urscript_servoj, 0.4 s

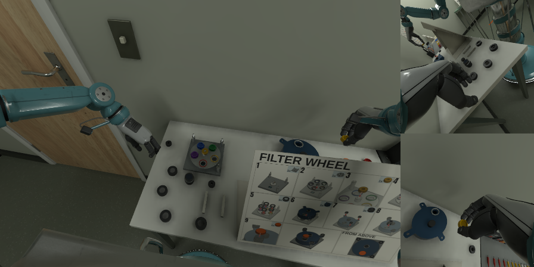R joints 27 28 -3 113 16 -99 26, 504 -345 203, 0 0 -100, 95 -30 0, 17, tips 15 29 125, 24 60 125, 6 61 126. L joints 77 56 -101 87 123 -56 -88, 422 260 87, 0 0 -100, 18 98 0, 35, tips 15 -22 124, 24 -72 125, 6 -72 125. Torso joints 369. Base. Head 10 52. Camera 123 13 618, 60 11 -79, 18 -98 0
servoj([0.4776, 0.4847, -0.0523, 1.9763, 0.2842, -1.7228, 0.4500]) # right
rq_move(210) # right
set_thumb([0.015, 0.029, 0.125]) # right
set_index([0.024, 0.060, 0.125]) # right
set_middle([0.006, 0.061, 0.126]) # right
servoj([1.3485, 0.9763, -1.7593, 1.5097, 2.1431, -0.9753, -1.5422]) # left
rq_move(163) # left
set_thumb([0.015, -0.022, 0.124]) # left
set_index([0.024, -0.072, 0.125]) # left
set_middle([0.006, -0.072, 0.125]) # left
set_torso([0.369])
set_base([0.000, 0.000, 0.0000])
set_head([0.1806, 0.9093])

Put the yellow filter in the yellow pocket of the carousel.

servoj([0.4748, 0.4861, -0.0485, 1.9758, 0.2869, -1.7189, 0.4485]) # right
rq_move(250) # right
set_thumb([0.017, 0.046, 0.120]) # right
set_index([0.023, 0.053, 0.123]) # right
set_middle([0.006, 0.053, 0.122]) # right
servoj([1.3498, 0.9745, -1.7601, 1.5112, 2.1412, -0.9749, -1.5378]) # left
set_thumb([0.014, -0.022, 0.125]) # left
set_base([-0.029, 0.111, 0.1421])
